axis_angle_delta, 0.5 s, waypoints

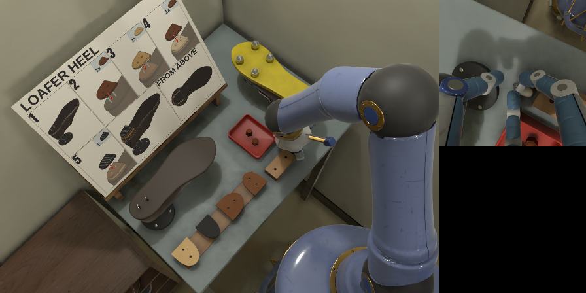R 387 -192 32, -4 -32 -95, 13 94 -32, 22, tips 0 -21 147, 15 9 147, -16 11 148. Base. Camera 206 227 1008, 30 -26 -92, -74 -68 -5

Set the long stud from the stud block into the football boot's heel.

position: 0.0 0.3 0.9; rotation: 0.00 0.01 -1.00 5.0; gripper: 0.7; thumb: 0.0 0.1 0.0; index: -0.7 0.0 -0.2; middle: 0.7 -0.1 -0.2
base: 0.0 0.0 0.0
